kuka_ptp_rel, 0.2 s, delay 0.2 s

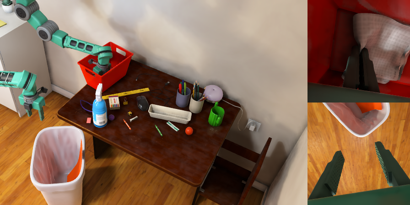R joints -1 -24 55 82 121 147 22, 410 -228 915, 0 0 -100, 99 17 0, 59. L joints 7 -11 46 55 135 126 120, 418 293 775, -19 -2 -98, 14 99 -4, 3. Torso joints 417. Base. Camera 1394 -973 2184, -30 64 -70, 87 48 7

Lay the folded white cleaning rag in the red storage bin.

R: PTP_REL {A1 -0.02, A2 0.07, A3 -0.02, A4 -0.04, A5 0.02, A6 -0.01, A7 0.03}
L: PTP_REL {A1 0.12, A2 0.25, A3 -0.14, A4 -0.22, A5 0.30, A6 0.09, A7 0.02}
L: GRIP(0.0)
